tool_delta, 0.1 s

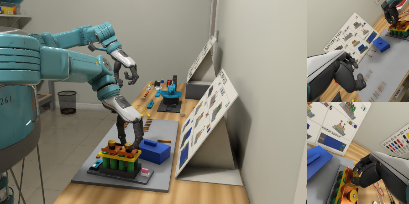R -62 332 709, -1 100 0, 80 1 -60, 17, tips 13 31 124, 24 61 125, 6 63 125. L -103 244 1054, -1 100 1, -92 -1 39, 12, tips 18 -28 107, 18 -66 108, 6 -44 74. Camera 442, 1 28 96, 100 -2 0

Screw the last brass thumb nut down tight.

R499501500499500546485t504510497i499496499m500494498 L500500500t500500500i500501500m500500500
